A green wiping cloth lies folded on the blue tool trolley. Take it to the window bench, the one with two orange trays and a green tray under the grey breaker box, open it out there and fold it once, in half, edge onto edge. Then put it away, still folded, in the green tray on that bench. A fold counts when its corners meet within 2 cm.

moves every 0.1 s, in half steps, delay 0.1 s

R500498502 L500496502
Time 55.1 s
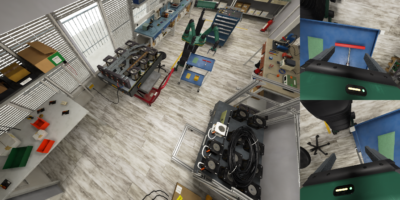C561 R730878787500600500584500445110e711764848 L827871731500600500584500445110e811763797

B499504500
B497515500
B494529500
B491541499
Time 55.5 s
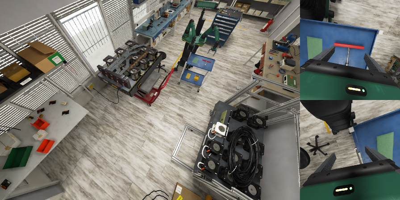C561 R732878786501600500584499445110e714764846 L829870730501600500584499445110e814763796

B489550499
B488556500
B488557500
B489553499
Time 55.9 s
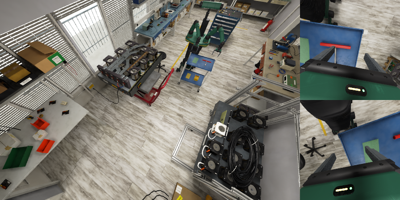C561 R755878777500600500584500445110e734764838 L853871721500600500584500445110e834763787

R495496505 B490546499
B492536500
B495524500
hold
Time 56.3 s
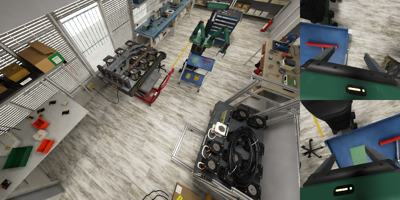C561 R775878769499600501584501445110e755763831 L872872713499600500584501445110e854762780

hold
hold
hold
hold
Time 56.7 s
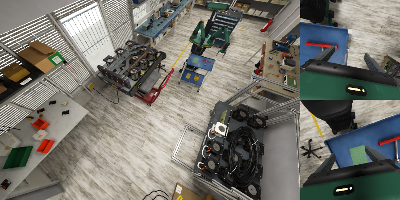C561 R772878770500600500583500445110e755763831 L870871714500600500584500445110e854762780

hold
hold
hold
hold
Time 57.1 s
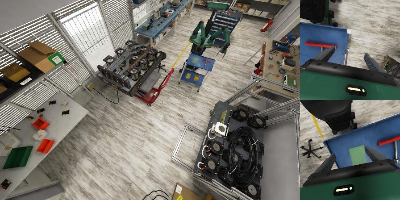C561 R774878769500600500584500445110e756764830 L872871714500600500584500445110e855763779

hold
R498498500500492500500 L495498505
R497498495500484500497 L491500507500500500497
R495500491500474500500 L483500507
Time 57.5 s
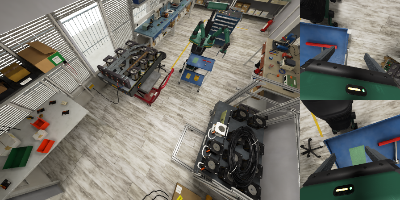C561 R774878769500600500586500448110e756764830 L871871714500600500584500445109e855763780

R496502489500468500497 L478500508
R494502487500464500500 L478502510
R492502486498462500500 L478502510500500500495
R494500487498462500500 L476502510
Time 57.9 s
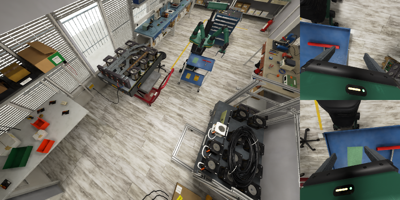C561 R772879766500600501595501470105e754766828 L867873715500600500584500445102e854762780

R494500487500462500496 L476502510
R492502486500462500500 L476504510
R494502485500464500497 L476502510500500500496
R494502487500464500500 L476502510
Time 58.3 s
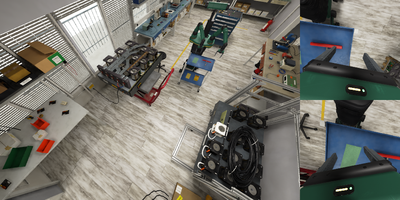C561 R771880763500600500600500497098e752768825 L862874717500600500584500445098e852761781

R492500486498462500500 L476502510
R494502487498462500500 L476502510
R492500486500462500496 L476502510498500500496
R494500487500462500500 L476502510
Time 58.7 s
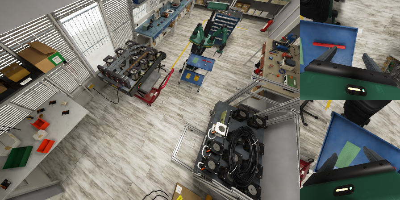C561 R770881759500600500597500525094e749770823 L857875718500600500584500445094e850761782

R494502487500464500500 L476502510
R494502487498464500500 L476502512
R492502486498462500496 L476502510500500500495
R492500486500462500500 L476502510
